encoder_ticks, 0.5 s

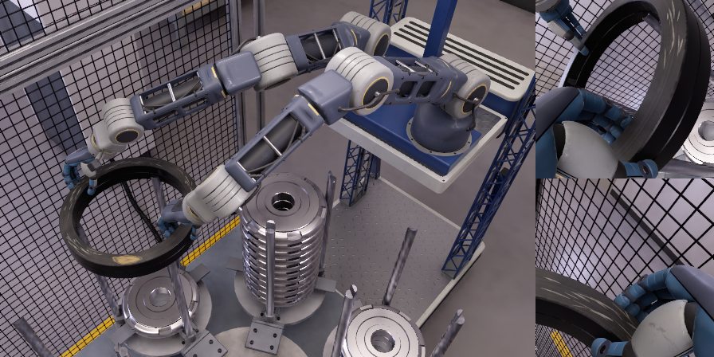R joints -5 68 -45 51 26 36 55, 938 -336 1067, 28 12 -95, 38 -93 0, 34, tips 13 18 104, 18 64 105, 3 65 105, -10 66 102. L joints -11 58 -2 57 43 52 -86, 854 -79 1065, 5 1 -100, -31 95 -1, 33, tips 13 -18 104, 18 -63 106, 4 -65 105, -10 -66 102. Torso joints 655. Camera 1182 486 1940, -47 -46 -75, -70 72 0
1989,2822,1535,2630,2340,2455,2670,34,13,18,104,18,64,105,3,65,105,-10,66,102,1922,2709,2024,2693,2542,2638,1064,33,13,-18,104,18,-63,106,4,-65,105,-10,-66,102,655

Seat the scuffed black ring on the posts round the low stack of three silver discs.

1989,2822,1535,2630,2340,2455,2670,9,14,36,100,17,51,104,3,56,104,-10,52,102,1922,2709,2024,2692,2542,2639,1065,8,14,-41,97,17,-50,102,4,-53,103,-10,-54,101,655
